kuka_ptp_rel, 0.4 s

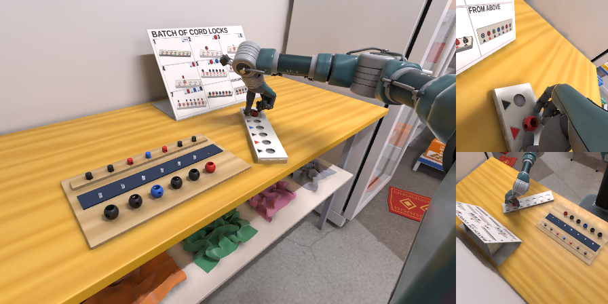R joints 84 50 -85 76 -127 102 -67, 615 -392 25, 4 4 -100, 1 -100 -4, 20, tips 17 22 106, 17 71 108, 6 43 74, -10 41 64, -21 39 59. Torso joints 529. Base. Camera 138 249 367, 57 -62 -53, -71 -70 4

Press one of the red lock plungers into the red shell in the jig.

PTP_REL {A1 3.37, A2 0.17, A3 0.91, A4 0.45, A5 0.82, A6 3.46, A7 -1.97}
GRIP(20.2)
SET_ring({ring_x 0.0, ring_y -1.0, ring_z 1.6})
